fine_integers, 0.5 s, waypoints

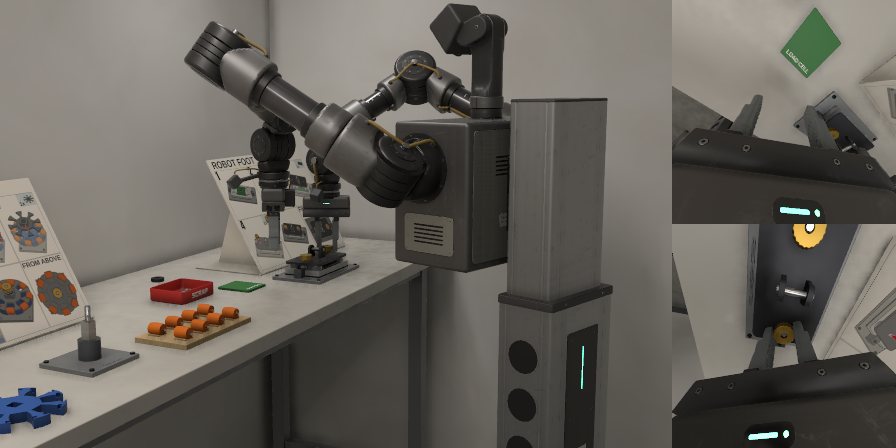R 516 -6 58, 0 0 -100, 72 69 0, 26. L 436 223 107, 0 0 -100, 74 -67 0, 58. Base. Camera -976 1394 430, 71 -68 -15, -69 -72 -1
51562,-566,5756,-12270,-28906,-4,2619,43644,22254,10689,28674,12812,29,5826,0,0,0

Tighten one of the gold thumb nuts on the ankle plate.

51573,-562,5746,-25278,-18635,0,0,43648,22240,10696,28675,12812,29,5826,1,-1,-3
